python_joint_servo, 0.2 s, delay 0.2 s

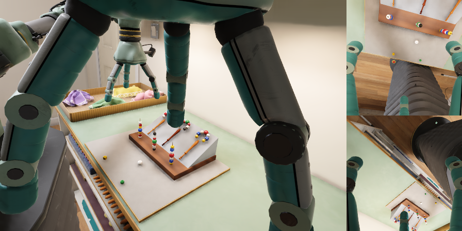R joints 121 42 -79 122 -99 129 96, 330 -170 360, 0 0 -100, -57 82 0, 142, tips 0 -82 147, 71 41 147, -71 41 147. L joints 120 68 -101 125 -113 121 -10, 362 333 249, -1 0 -100, 91 -42 -1, 142, tips 0 82 146, 71 -41 147, -71 -41 147. Torso joints 329. Base. Camera 299 -282 448, 29 87 -41, 95 -29 7
right.servo_j([2.109, 0.726, -1.374, 2.130, -1.727, 2.247, 1.673])
right.gripper.move(0.142)
right.move_thumb(0.000, -0.082, 0.147)
right.move_index(0.071, 0.041, 0.147)
right.move_middle(-0.071, 0.041, 0.147)
left.servo_j([2.095, 1.190, -1.761, 2.173, -1.966, 2.113, -0.175])
left.gripper.move(0.142)
left.move_thumb(0.000, 0.082, 0.146)
left.move_index(0.071, -0.041, 0.147)
left.move_middle(-0.071, -0.041, 0.147)
torso.move(0.329)
base.move(0.000, 0.000, 0.000)

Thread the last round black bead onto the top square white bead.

finish()
